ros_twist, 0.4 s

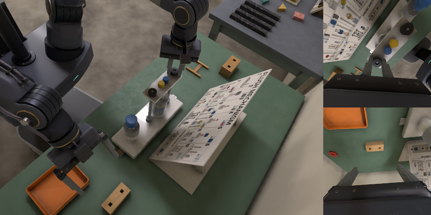R 553 -228 183, 56 -8 -83, 15 99 0, 110. L 574 149 230, 0 0 -100, -91 -42 0, 24. Base. Camera 714 -297 758, -17 49 -86, 86 50 11

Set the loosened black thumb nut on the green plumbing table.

right_twist: {linear: {x: 0.000, y: -0.001, z: 0.000}, angular: {x: 0.00, y: 0.00, z: 0.00}}
right_gripper: {position: 0.110}
left_twist: {linear: {x: 0.001, y: 0.001, z: 0.005}, angular: {x: 0.00, y: 0.00, z: 0.11}}
left_gripper: {position: 0.016}
cmd_vel: {linear: {x: 0.000, y: 0.000}, angular: {z: 0.000}}
